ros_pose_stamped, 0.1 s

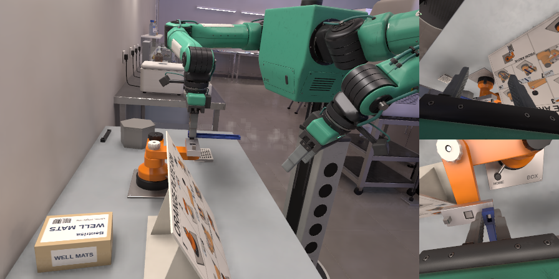R 484 160 234, 1 0 -100, -17 -99 0, 19. L 316 458 266, 23 -44 -87, 88 48 -1, 70. Base. Camera 704 977 515, -30 -89 -34, -95 29 9
right_pose: {position: {x: 0.4838, y: 0.1595, z: 0.2345}, orientation: {x: 0.997, y: -0.083, z: 0.003, w: 0.001}}
right_gripper: {position: 0.0189}
left_pose: {position: {x: 0.3161, y: 0.4576, z: 0.2658}, orientation: {x: 0.492, y: 0.831, z: -0.135, w: 0.219}}
left_gripper: {position: 0.0701}
base: {forward: 0.0000, left: 0.0000, turn_left: 0.000}

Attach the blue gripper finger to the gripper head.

right_pose: {position: {x: 0.4832, y: 0.1596, z: 0.2325}, orientation: {x: 0.997, y: -0.083, z: 0.002, w: 0.001}}
right_gripper: {position: 0.0000}
left_pose: {position: {x: 0.3157, y: 0.4576, z: 0.2660}, orientation: {x: 0.493, y: 0.831, z: -0.134, w: 0.219}}
left_gripper: {position: 0.0696}
base: {forward: 0.0001, left: 0.0000, turn_left: 0.000}
